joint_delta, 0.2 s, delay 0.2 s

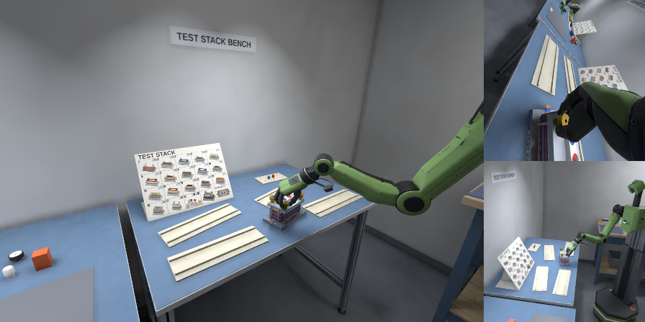R joints 25 1 88 -70 -33, 632 -183 111, 17 -34 -92, 90 44 0, 18, tips 15 29 124, 25 61 125, 6 63 125, -10 40 63. Torso joints 790. Base. Camera 539 613 559, 31 -89 -32, -94 -33 1

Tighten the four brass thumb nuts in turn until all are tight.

R526512475463676485t503531487i496484494m500484493r500500495 B500500500
